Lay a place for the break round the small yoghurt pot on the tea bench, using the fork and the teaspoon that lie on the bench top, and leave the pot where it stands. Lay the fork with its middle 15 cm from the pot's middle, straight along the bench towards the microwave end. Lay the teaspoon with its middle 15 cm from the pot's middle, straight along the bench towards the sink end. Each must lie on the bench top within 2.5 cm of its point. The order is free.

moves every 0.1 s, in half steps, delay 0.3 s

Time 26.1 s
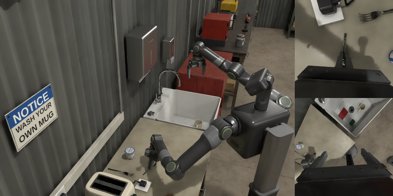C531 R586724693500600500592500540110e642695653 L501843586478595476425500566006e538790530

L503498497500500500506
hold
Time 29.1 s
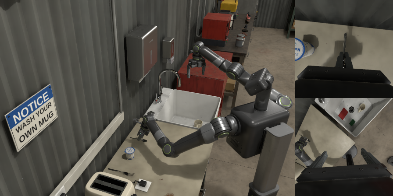C531 R585724693500600500592500540110e642695653 L481832649465593513536500593005e536795578

L499526501
L497536503
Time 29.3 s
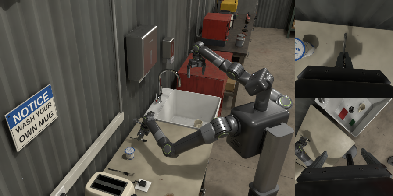C531 R585724693500600500592500540110e642695653 L481832648465593513536500593005e537795578

L499538501
L500532500
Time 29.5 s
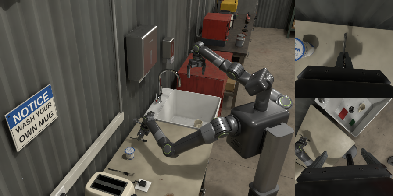C531 R585724693500600500592500540110e642695653 L481833649465593513536500593005e537795579

L504522499
L504512499500500500529
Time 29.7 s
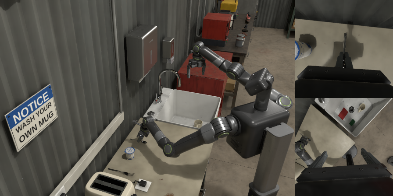C531 R585724693500600500592500540110e642695653 L480837649465593513536500593005e538796580

hold
hold
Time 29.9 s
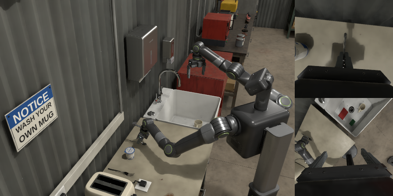C531 R585724693500600500592500540110e642695653 L480842649465593513536500593005e539797580

hold
hold
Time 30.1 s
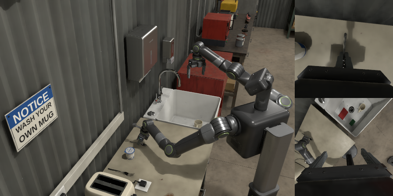C531 R585724693500600500592500540110e642695653 L480843649465593513536500593005e540797580

hold
hold
